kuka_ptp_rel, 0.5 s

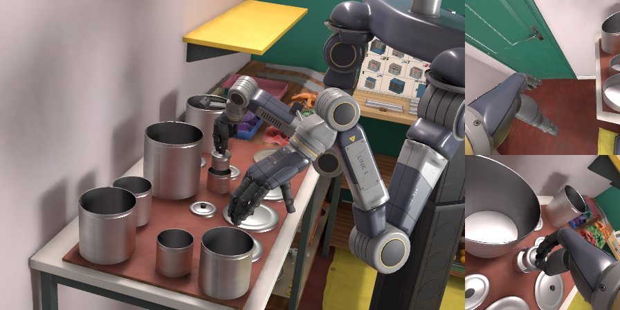R joints 37 2 0 111 -26 -93 48, 300 -466 150, -1 8 -100, -3 -100 -8, 10, tips 15 34 124, 24 60 125, 6 58 125, -10 43 56, -22 41 51. L joints 20 35 -20 121 12 -115 10, 459 202 338, 0 0 -100, -100 0 0, 96, tips 15 12 123, 21 -106 124, 4 -106 125, -13 -107 122, -28 -104 102. Torso joints 728. Base. Camera 896 1106 910, -34 -84 -42, -94 33 9

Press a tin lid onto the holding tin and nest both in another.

R: PTP_REL {A1 -0.06, A2 -1.42, A3 0.08, A4 -1.31, A5 0.20, A6 2.56, A7 1.31}
R: GRIP(0.0)
